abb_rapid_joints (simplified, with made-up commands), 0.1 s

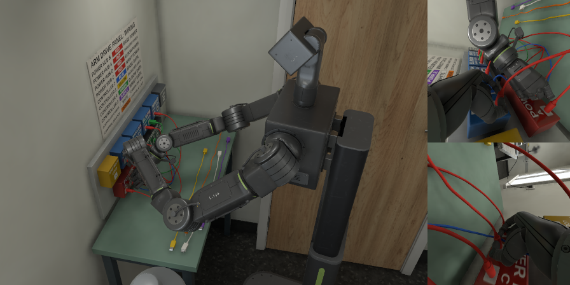R joints 53 4 -64 48 80 -36 -96, 638 71 924, 61 13 -78, -22 98 0, 3, tips 16 27 91, 16 48 92, 6 38 53, -8 36 47, -18 35 43. L joints 47 24 -42 84 56 -59 -60, 638 79 1045, 55 6 -83, -11 99 0, 2, tips 16 -28 90, 16 -49 92, 5 -37 53, -8 -36 47, -18 -35 43. Torso joints 855. Base. Camera -73 1001 1975, 30 -74 -60, -93 -38 0
T_ROB_R: MoveAbsJ [52.9,4.0,-63.6,48.0,80.5,-36.1,-96.0], v10, fine, tool0;
T_ROB_R: g_MoveTo 3.1;
T_ROB_R: Set_thumb [15.5,27.3,90.7];
T_ROB_R: Set_index [16.0,48.1,91.7];
T_ROB_R: Set_middle [5.8,38.0,52.7];
T_ROB_R: Set_ring [-8.4,35.7,47.1];
T_ROB_R: Set_little [-18.0,35.0,42.6];
T_ROB_L: MoveAbsJ [47.3,23.9,-42.3,83.9,56.3,-59.5,-59.8], v10, fine, tool0;
T_ROB_L: g_MoveTo 2.4;
T_ROB_L: Set_thumb [15.9,-28.3,90.0];
T_ROB_L: Set_index [16.4,-49.3,92.0];
T_ROB_L: Set_middle [5.4,-37.4,53.0];
T_ROB_L: Set_ring [-8.2,-35.7,47.4];
T_ROB_L: Set_little [-17.9,-34.7,42.9];
Set_torso [855.1];
Set_base [0.0,0.0,0.0];

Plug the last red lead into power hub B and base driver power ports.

T_ROB_R: MoveAbsJ [51.5,5.0,-63.2,50.0,80.1,-33.2,-98.6], v80, fine, tool0;
T_ROB_R: g_MoveTo 0.0;
T_ROB_R: Set_thumb [15.5,35.8,86.6];
T_ROB_R: Set_index [16.8,39.8,87.3];
T_ROB_R: Set_middle [5.8,38.0,53.3];
T_ROB_R: Set_ring [-9.1,36.0,47.7];
T_ROB_R: Set_little [-17.8,35.0,42.4];
T_ROB_L: MoveAbsJ [45.1,25.0,-42.8,87.1,51.8,-54.8,-60.7], v150, fine, tool0;
T_ROB_L: g_MoveTo 0.4;
T_ROB_L: Set_thumb [15.3,-36.6,85.7];
T_ROB_L: Set_index [16.6,-41.7,88.4];
T_ROB_L: Set_middle [5.3,-37.4,53.5];
T_ROB_L: Set_ring [-8.3,-35.8,47.2];
T_ROB_L: Set_little [-17.6,-34.7,42.8];
Set_base [0.0,-0.2,0.0];
